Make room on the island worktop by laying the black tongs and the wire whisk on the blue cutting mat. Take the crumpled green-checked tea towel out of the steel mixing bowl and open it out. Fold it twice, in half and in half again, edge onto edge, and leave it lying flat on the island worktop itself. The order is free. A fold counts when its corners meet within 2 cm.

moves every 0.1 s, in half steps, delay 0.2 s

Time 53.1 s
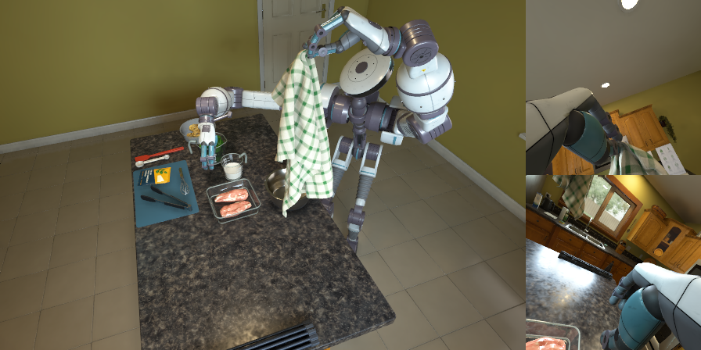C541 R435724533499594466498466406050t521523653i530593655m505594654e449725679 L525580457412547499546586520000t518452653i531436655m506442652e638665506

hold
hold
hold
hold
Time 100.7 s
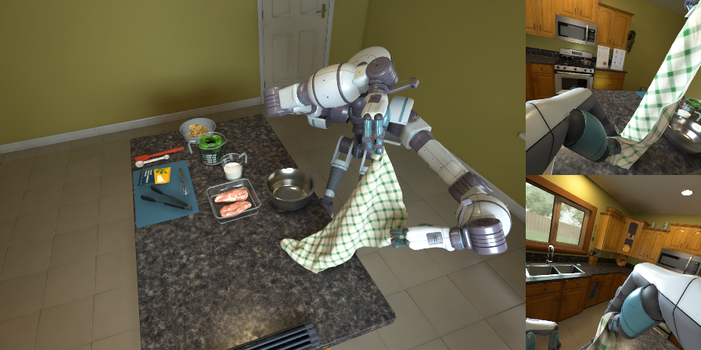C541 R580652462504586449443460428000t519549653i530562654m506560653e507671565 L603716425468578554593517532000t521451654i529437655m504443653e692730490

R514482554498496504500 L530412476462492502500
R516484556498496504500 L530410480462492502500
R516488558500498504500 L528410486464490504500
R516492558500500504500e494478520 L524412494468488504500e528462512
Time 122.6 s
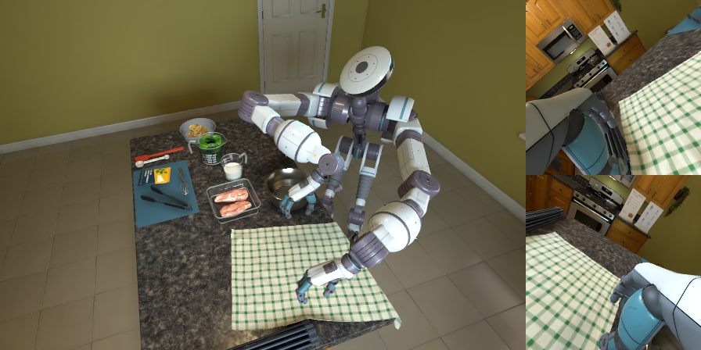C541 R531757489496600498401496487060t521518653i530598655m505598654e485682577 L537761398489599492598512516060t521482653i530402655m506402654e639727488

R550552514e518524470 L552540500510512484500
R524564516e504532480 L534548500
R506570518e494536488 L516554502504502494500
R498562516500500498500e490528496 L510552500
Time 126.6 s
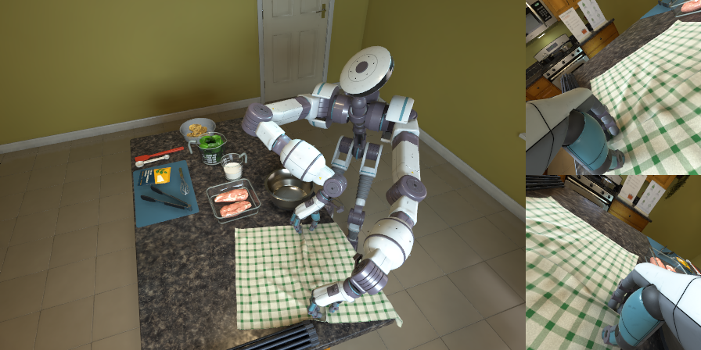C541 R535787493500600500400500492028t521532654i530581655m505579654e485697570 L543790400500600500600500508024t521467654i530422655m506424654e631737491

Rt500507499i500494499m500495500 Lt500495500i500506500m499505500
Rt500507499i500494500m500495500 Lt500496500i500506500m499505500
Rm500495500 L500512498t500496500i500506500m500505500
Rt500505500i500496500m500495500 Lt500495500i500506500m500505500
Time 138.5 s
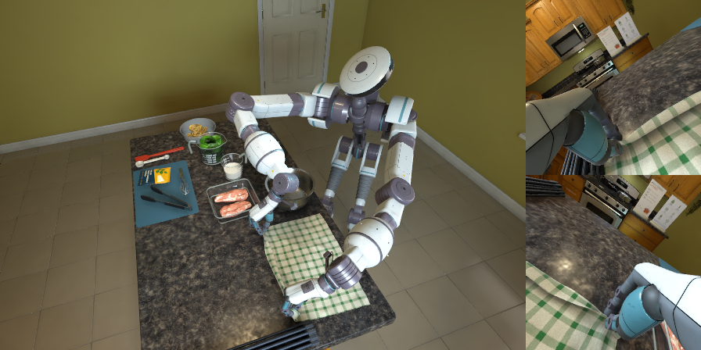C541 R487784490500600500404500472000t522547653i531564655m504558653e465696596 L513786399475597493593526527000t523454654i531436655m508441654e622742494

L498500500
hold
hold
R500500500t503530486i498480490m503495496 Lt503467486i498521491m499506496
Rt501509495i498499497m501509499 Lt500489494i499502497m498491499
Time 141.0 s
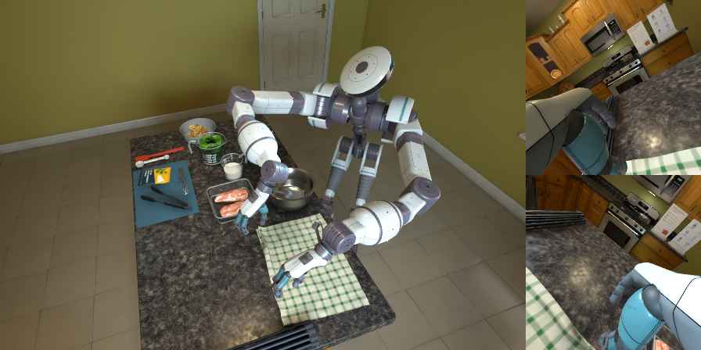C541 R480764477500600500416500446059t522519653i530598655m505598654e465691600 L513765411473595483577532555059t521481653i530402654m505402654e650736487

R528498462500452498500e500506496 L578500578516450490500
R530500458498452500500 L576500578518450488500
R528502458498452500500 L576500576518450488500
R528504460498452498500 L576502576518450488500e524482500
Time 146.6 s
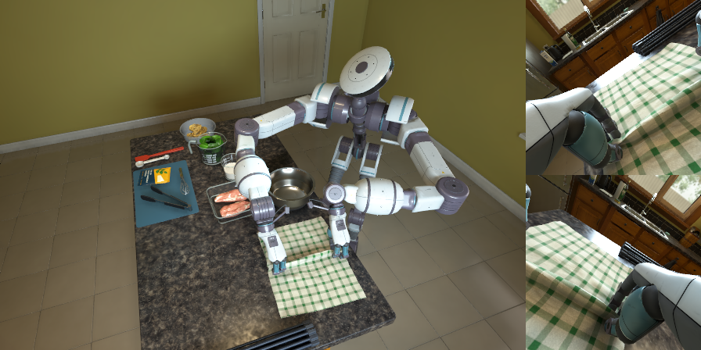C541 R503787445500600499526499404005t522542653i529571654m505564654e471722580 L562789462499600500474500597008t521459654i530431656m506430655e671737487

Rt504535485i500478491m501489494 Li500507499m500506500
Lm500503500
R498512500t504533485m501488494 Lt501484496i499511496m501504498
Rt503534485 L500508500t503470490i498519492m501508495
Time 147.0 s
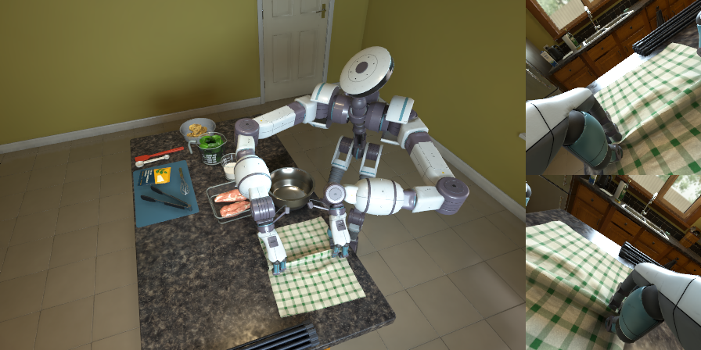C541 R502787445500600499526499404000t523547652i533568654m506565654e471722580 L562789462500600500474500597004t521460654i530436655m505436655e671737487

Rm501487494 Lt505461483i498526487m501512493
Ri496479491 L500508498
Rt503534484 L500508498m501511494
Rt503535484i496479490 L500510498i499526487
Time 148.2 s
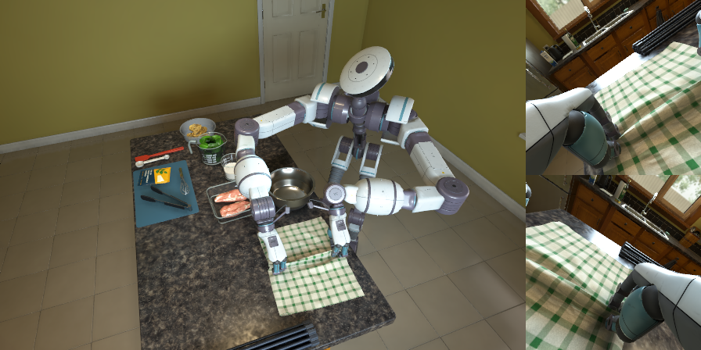C541 R503787445500600499526499404000t521547652i526569654m505564654e471721580 L562790462499600500474500597000t521453652i531437655m506437654e671738487

Lt505465485i497527487
hold
hold
R496502498502502500500 L500496498m502512494
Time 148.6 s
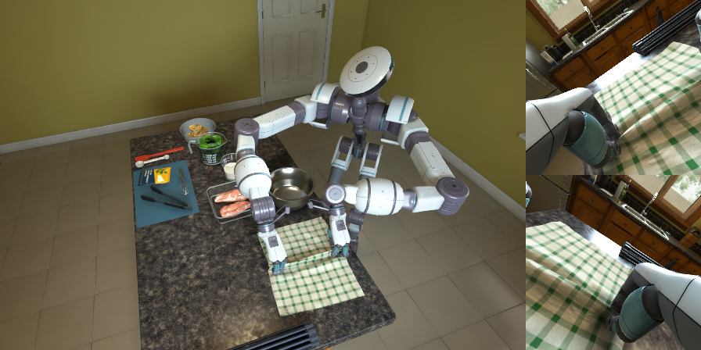C541 R503787445500600499527499404000t522547652i525569654m505563654e471721580 L562790462499600500474500597000t520453652i531437655m504438653e671738487

R496488498 L502482500500500498500
R496460498 L502456500t506464484e498464498
R498428500502500500500 L500428500e498424496
R498400502e506452500 L502404502e500394498
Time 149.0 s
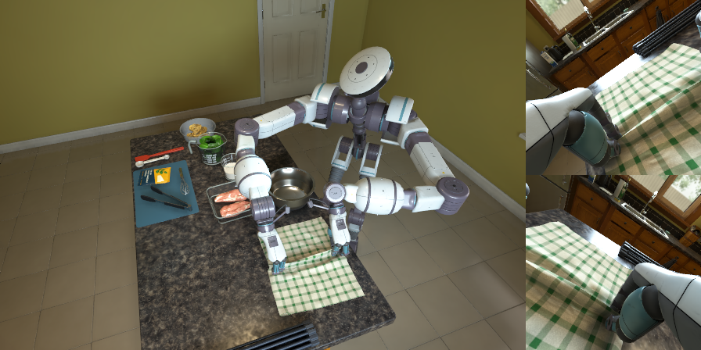C541 R502782444500600500526500403000t522547652i525569654m505563655e472720580 L562783461500600500474500597000t520453652i531437655m503439653e671735487

R500392504e506450500 L504390502e502380504
R500384500e506446502 L504384500e502384508
R502390502500502500500e508448502 L506388500502502500500e510386516
R508388510500508500500e506438510 L514388496502508500500e524406518
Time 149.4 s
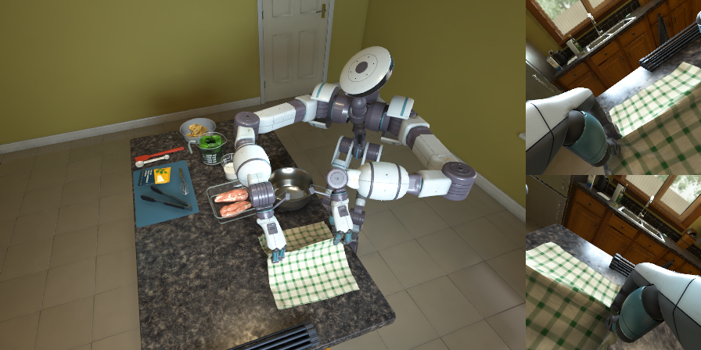C541 R502763445500600501526501403000t522547652i525569654m505563654e472710580 L563764462500600499474501597000t520452652i531437655m503439653e671712488

R516388522500516500500e502434520 L526388492500514500500e536438516
R528394538500524500500e496428532 L540398488500524500500e554464516
R540412548500530500500e496428538 L552414484500532500500e572474518
R552438560502538500500e496428544 L562440476502538500500e590492520
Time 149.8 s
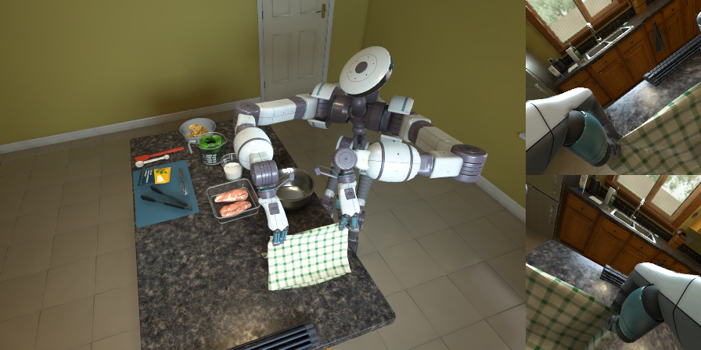C541 R506740449500600500516500401000t522547652i525569654m505563654e473696585 L567741460500600500484500599000t520452652i531437655m503439653e678697491

R562462570502544500500e498430544 L566464472502544500500e598510522
R570482574500546500500e502436538 L566484470500548500500e600532522
R578496576502548500500e512440526 L564496470500548500500t506465484e594546520
R582500574502548500500e522442512 L558502472500548502500e586544522
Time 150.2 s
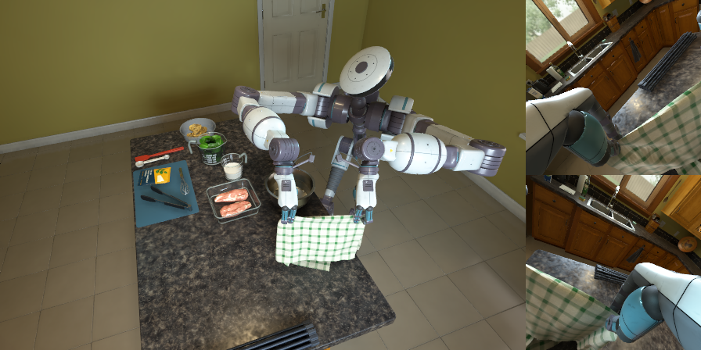C541 R518731463501600500485500401000t522547652i525569654m505563654e472682594 L580732455501600500514500599000t520452652i531437655m503439653e697698495

R584500572502548500500 L554504472500548502500
R590500572502548500500e530470480 L550502474500550500500
R594502570504548500500e538476466 L546502476502550500500
R598502566504548500500m501488493e544488450 L540504478502548500500
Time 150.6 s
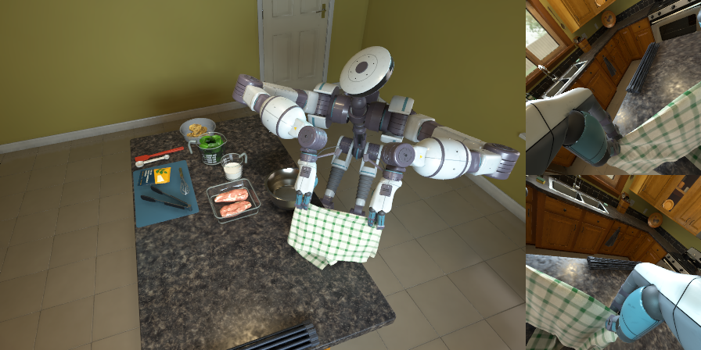C541 R538731481501600499448500414000t522547652i525569654m506563654e477672595 L592732449501600499551500586000t520452652i531437655m503439653e712705500

R602500564504548502500e556484440 L536504478500548502500
R608500562504548502500e572472436 L532502482500550502500
R612500558504546502500e588458438 L532502486500550502500
R610500552504544500500e594460440 L528502492502546500500
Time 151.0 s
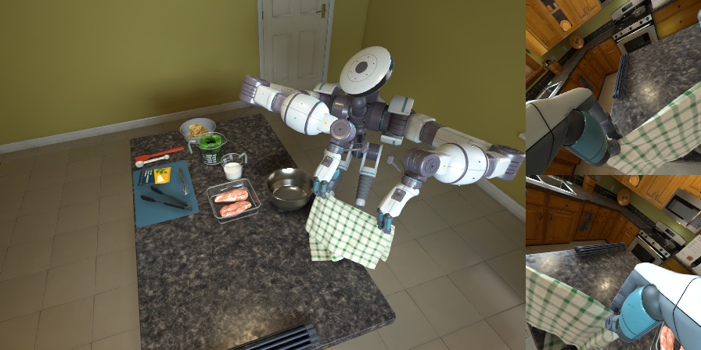C541 R556731492501600499425500434000t522548652i525569654m504562654e487668584 L598732445501600499575500567000t520452652i531437655m503439653e720710503

R602500546504542500500e600452450 L524502496502542500500m504511494
R584500536504536500500e592456462 L514502496500536500500
R566502528504528502500e574472468 L510502498500528500500
R546500518504518500500e550486476 L506504500502520500500m499513493
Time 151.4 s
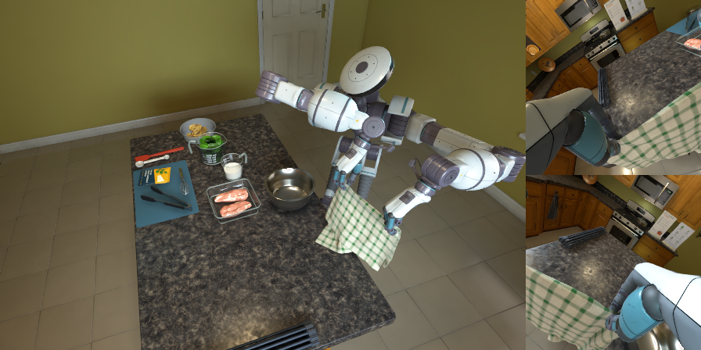C541 R579731502501600499408500462000t522548652i525569654m504562653e506659574 L603732444500600499592500539000t521452652i531437655m509438654e722712504

R528500510502510500500 L504502500502512500500
R512500506502506500500 L500502500500506500500
hold
L500500500
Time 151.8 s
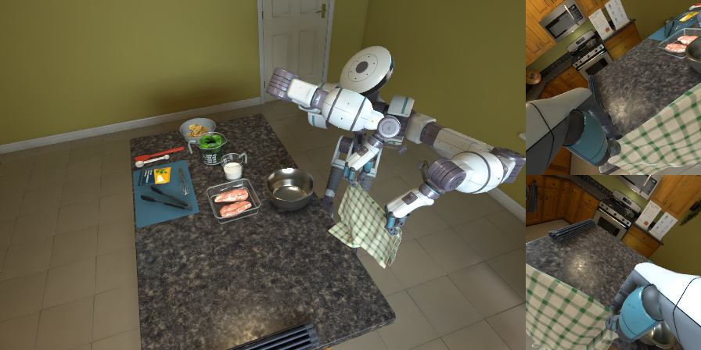C541 R584731504500600500405500469000t522548652i525569654m504562653e514657571 L604732445500600499595500532000t520452652i531437655m505439654e722713504

hold
hold
L500502498
hold
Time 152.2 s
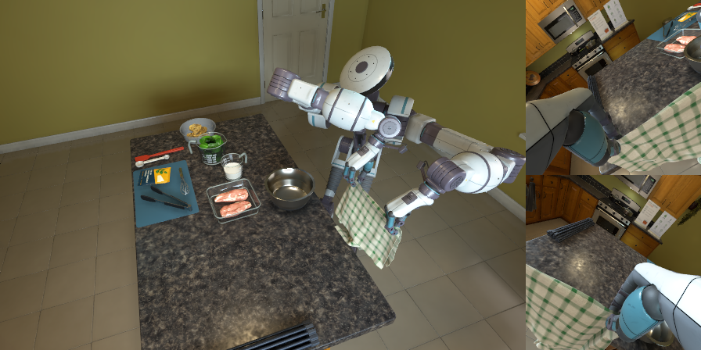C541 R584731504500600500405500469000t522548652i525569654m504562653e514657571 L604732445500600499595500532000t520452652i531437655m504439654e722713504

hold
hold
hold
hold
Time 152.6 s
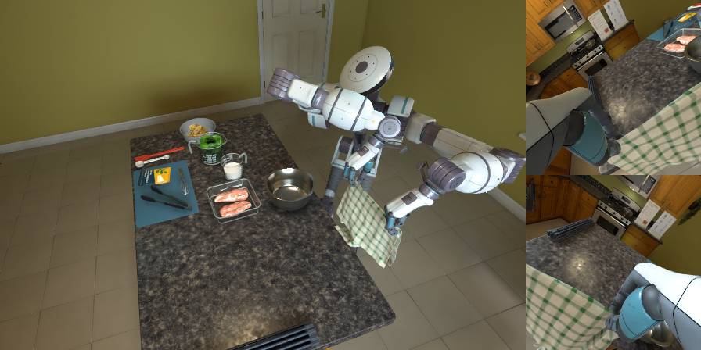C541 R584731504500600500405500469000t522548652i525569654m504562653e514657571 L604732445500600499595500532000t520452652i531437655m504439654e722713504

hold
hold
hold
hold
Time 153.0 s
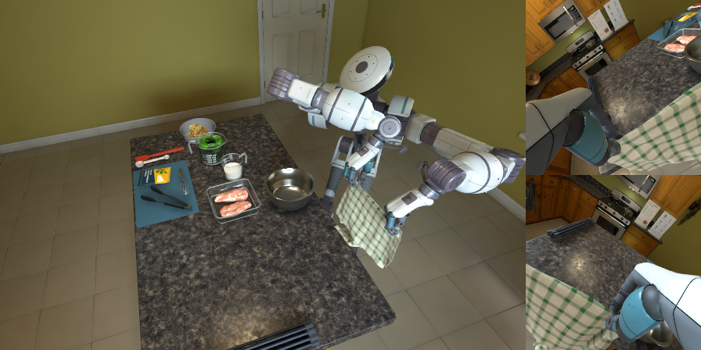C541 R584731504500600500405500469000t522548652i525569654m504562653e514657571 L604732445500600499595500532000t520452652i531437655m504439654e722713504

hold
hold
hold
hold
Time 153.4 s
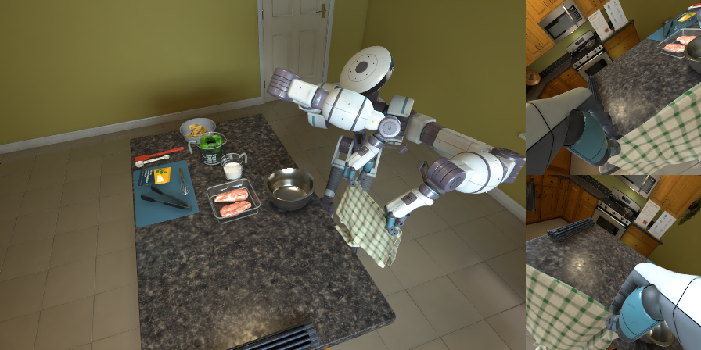C541 R584731504500600500405500469000t522548652i525569654m504562653e514657571 L604732445500600499595500532000t520452652i531437655m504439654e722713504

hold
hold
hold
hold
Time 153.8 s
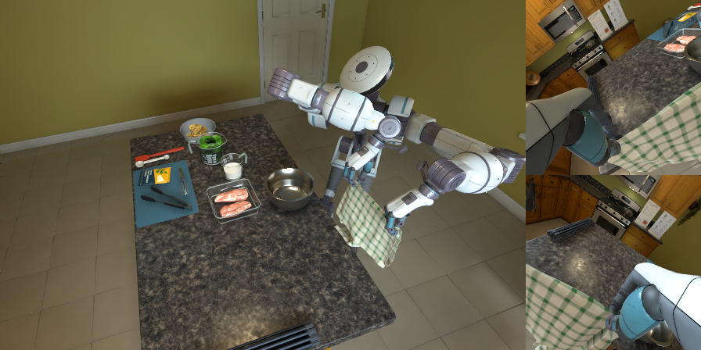C541 R584731504500600500405500469000t522548652i525569654m504562653e514657571 L604732445500600499595500532000t520452652i531437655m504439654e722713504

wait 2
R494484500 L494484500
R484464498 L484464498
R472440496 L472440498
R462426494 L462426498
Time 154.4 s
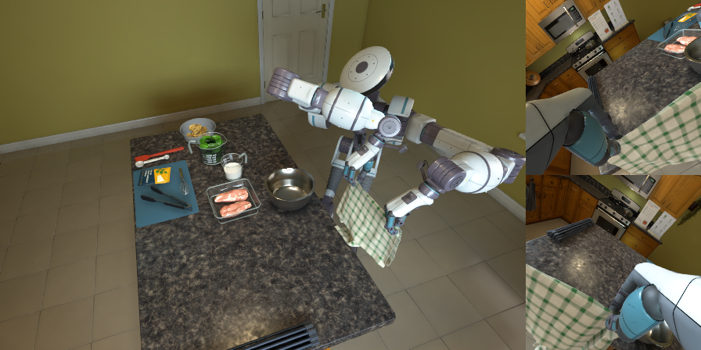C541 R583727504500600500405500469000t522548652i525569654m504562653e513656572 L603729444500600499595500532000t520452652i531437655m504439654e720712503

R450422490e474478540 L448424494e440458478
R438430486e468482542 L436430488e430454476
R418446480e458494540 L418448482e416460472
R404464476e448506538 L402466478e408468472
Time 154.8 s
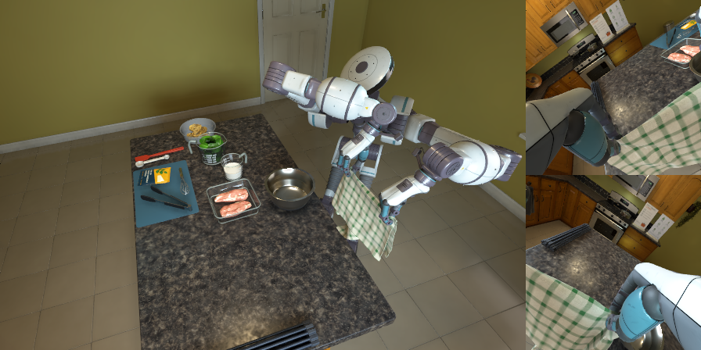C541 R571711501501600500405501469000t522548652i525569654m504562653e508652579 L591712443500600500595500532000t520452652i531437655m504439654e709704498

R394482474e444516536 L394484476
R392492472e444518536 L394492474
R394496474e448520532 L396496474
R396496474e452520530 L396494476
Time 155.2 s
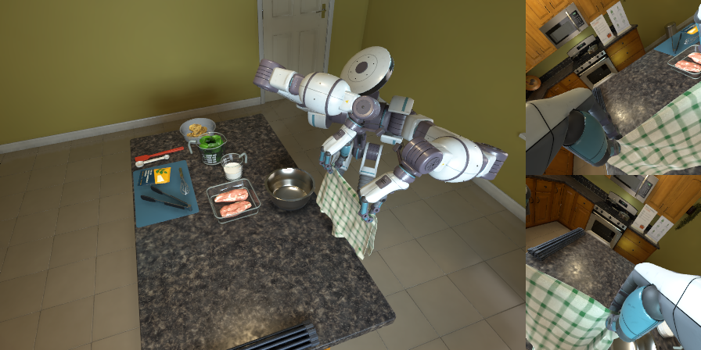C541 R549707496501600501405501469000t522548652i525569654m504562653e497654587 L569709437501600500595499532000t520452652i531437655m504439654e688699493

R396498474e454522530 L396496476
R394502474e458522528 L394502474
R400510474e462524524 L400512474
R412520476e466526518 L410522476
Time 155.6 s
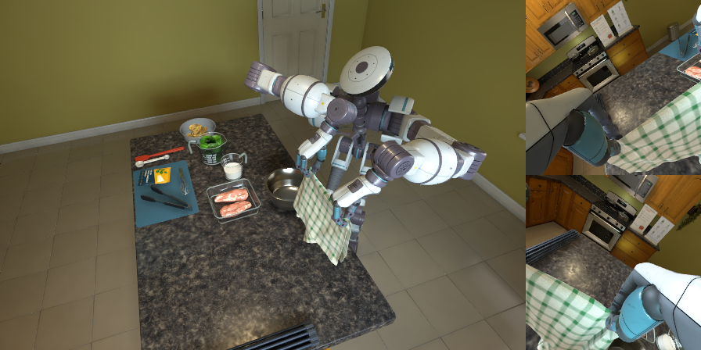C541 R527707491501600501405501469000t522548652i525569654m504562653e488659593 L547709432500600500595500532000t520452652i531437655m504439654e666695490

R426532478e468530512 L426532476
R438540480e472528508 L436542478
R444550482e474530506 L444552480
R452556484e476532504 L450556484
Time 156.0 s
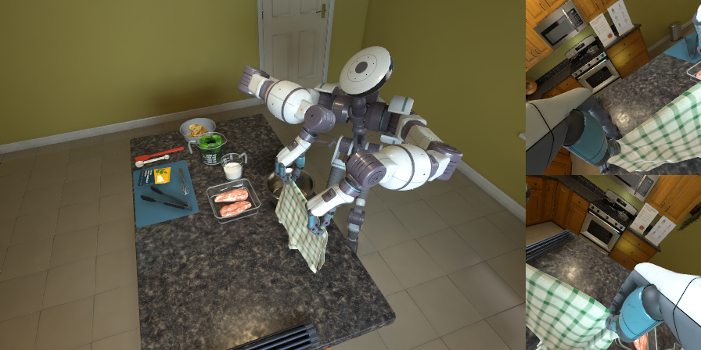C541 R511714487501600501405501469000t522548652i525569654m504562653e481665595 L531716428500600500595499532000t520452652i531437655m504439654e648696491

R462548486e482526502 L462550486
R474534490e488518502 L472534490
R488516496e494508502 L488518494
hold
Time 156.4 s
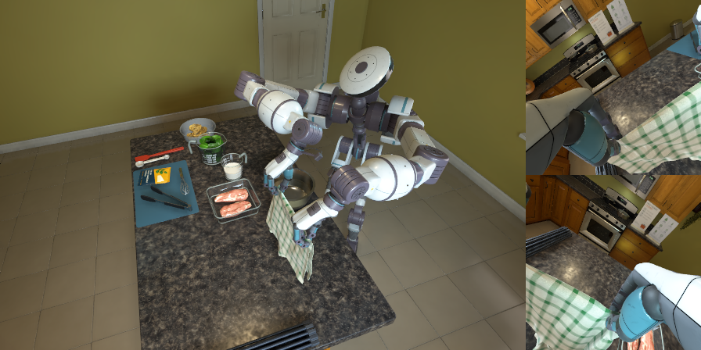C541 R504723484501600501405501469000t522548652i525569654m504562653e477670595 L523725425500600500595500532000t520452652i531437655m504439654e640700491

hold
hold
hold
hold
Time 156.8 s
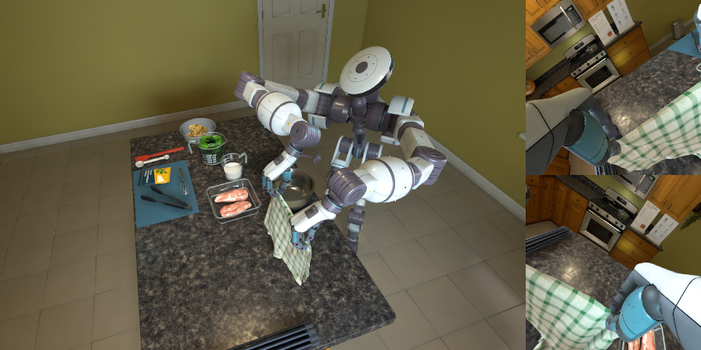C541 R504723484501600500405501469000t522548652i525569654m504562653e477670595 L524725425500600499595500532000t520452652i531437655m504439654e640701491

R500500500 L500500500
hold
hold
hold
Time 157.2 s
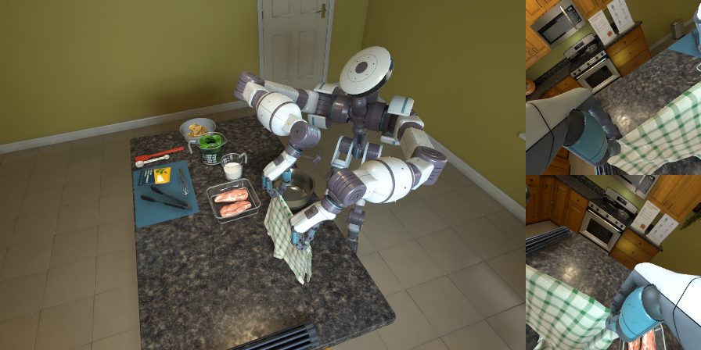C541 R504723484501600500405501469000t522548652i525569654m504562653e477670595 L524725425500600499595500532000t520452652i531437655m504439654e640701491

hold
hold
hold
hold
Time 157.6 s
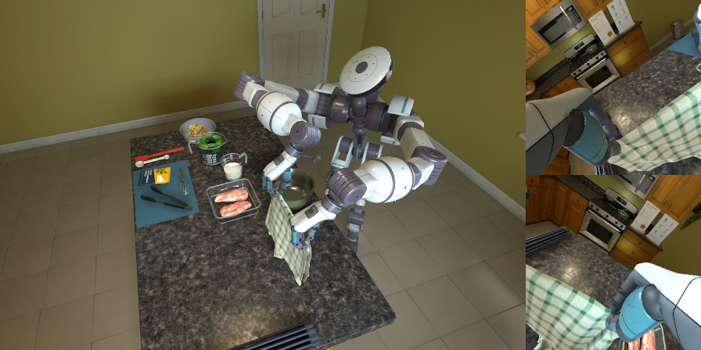C541 R504723484501600500405501469000t522548652i525569654m504562653e477670595 L524725425500600499595500532000t520452652i531437655m504439654e640701491

hold
hold
hold
hold
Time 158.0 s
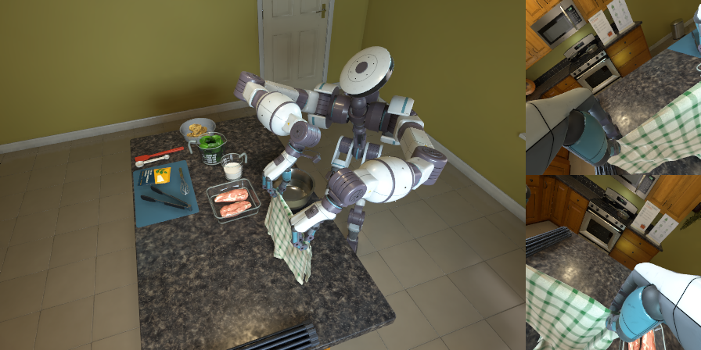C541 R504723484501600500405501469000t522548652i525569654m504562653e477670595 L524725425500600499595500532000t520452652i531437655m504439654e640701491

hold
hold
hold
hold
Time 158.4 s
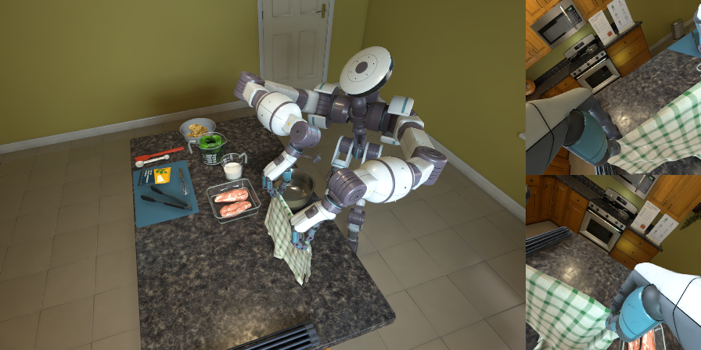C541 R504723484501600500405501469000t522548652i525569654m504562653e477670595 L524725425500600499595500532000t520452652i531437655m504439654e640701491

hold
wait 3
R500516500 L500516500
R502534500498498500500 L500532500502500500500
R502548500 L500546500
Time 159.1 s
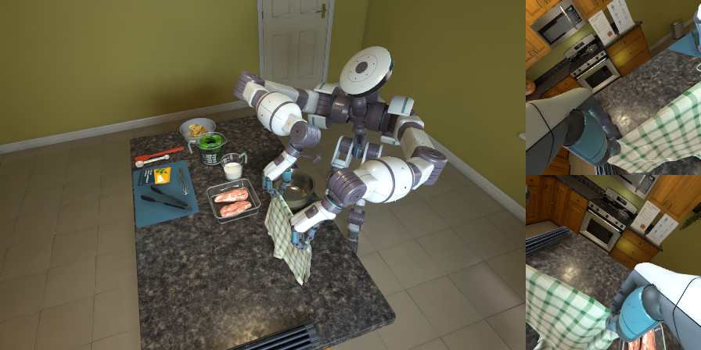C541 R504724484501600500405501469000t522548652i525569654m504562653e477671595 L524726425500600499595500532000t520452652i531437655m504439654e640701491

R504550500 L504548500
R514544504e498512492 L514546504
R526534510e504502492 L528536508
R538526514 L538530514
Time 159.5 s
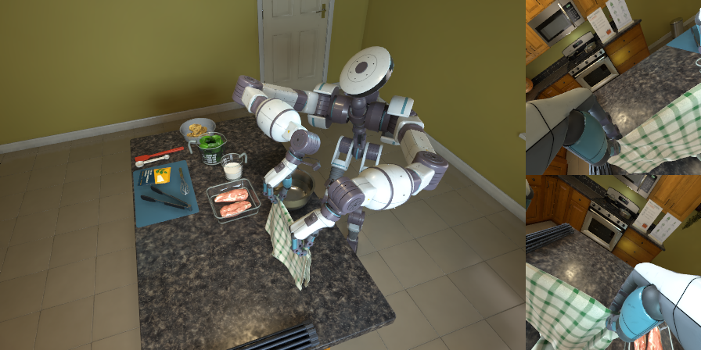C541 R506735484501600499405500468000t522548652i525569654m504562653e475675594 L525737426500600500595500532000t520452652i531437655m504439654e644707489

R542526516 L544528514
R548534516502500500500 L546534516e564516494
R552546518 L550546516e572522496
R560558520 L560560518e582530498
